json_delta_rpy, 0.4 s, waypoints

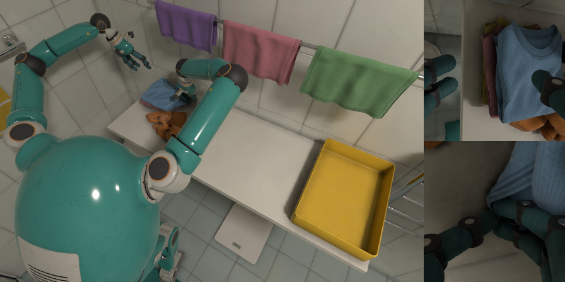R 589 -99 878, 25 13 -96, 30 93 21, 0, tips 0 -5 141, 12 7 144, -12 6 144. L 621 121 1010, 20 -40 -90, -27 -90 34, 70, tips 0 44 146, 12 -43 147, -12 -43 147. Base. Camera -203 -448 1667, 58 17 -79, 26 -97 -2

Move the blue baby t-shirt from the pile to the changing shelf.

{"right": {"position": {"x": -0.2, "y": -0.2, "z": -1.1}, "rotation": {"roll": -2.3, "pitch": 0.7, "yaw": 0.0}, "thumb": {"thumb_x": 0.0, "thumb_y": 7.5, "thumb_z": -2.4}, "index": {"index_x": 0.0, "index_y": -7.5, "index_z": -2.5}, "middle": {"middle_x": 0.0, "middle_y": -5.5, "middle_z": -1.4}}, "left": {"position": {"x": 0.0, "y": -0.1, "z": -0.1}, "grip": 0.56, "thumb": {"thumb_x": 0.0, "thumb_y": 0.5, "thumb_z": 0.0}, "index": {"index_x": 0.0, "index_y": -0.4, "index_z": 0.0}, "middle": {"middle_x": 0.0, "middle_y": -0.5, "middle_z": 0.0}}, "base": {"forward": -0.1, "left": 0.0, "turn_left": 0.0}}
